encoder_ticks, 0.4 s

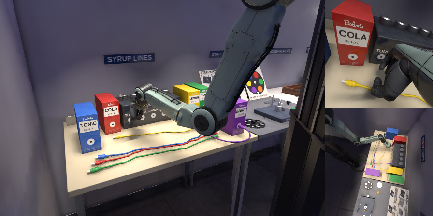R joints 30 14 89 -16 -64 49, 610 -336 922, 28 7 -96, 31 -95 2, 14, tips 22 33 129, 23 80 130, 8 52 90, -13 48 80. Torso joints 767. Base. Camera 193 595 1364, 24 -91 -33, -97 -25 -1
2393,2207,3057,1872,1316,2605,14,22,33,129,23,80,130,8,52,90,-13,48,80,767,0,0,2048

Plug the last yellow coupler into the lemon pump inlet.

2368,2220,2973,1929,1395,2542,14,22,33,129,23,80,130,8,52,90,-14,49,79,767,0,0,2048
